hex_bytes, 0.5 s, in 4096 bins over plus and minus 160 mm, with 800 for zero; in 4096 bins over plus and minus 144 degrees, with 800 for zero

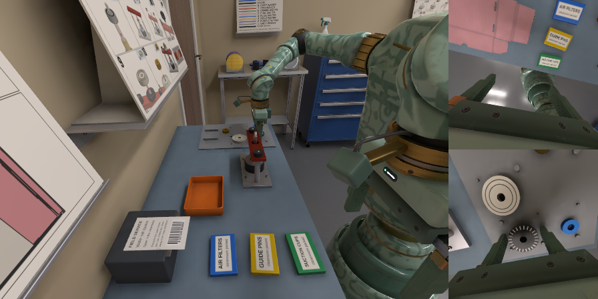R 119 415 773, 0 100 0, 2 0 100, 67. L 183 246 168, 0 100 0, -1 0 100, 110. Base. Camera 434, -2 53 85, 100 4 0

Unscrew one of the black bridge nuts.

8077EE60C8008018BA50C800800800800800800000800800800
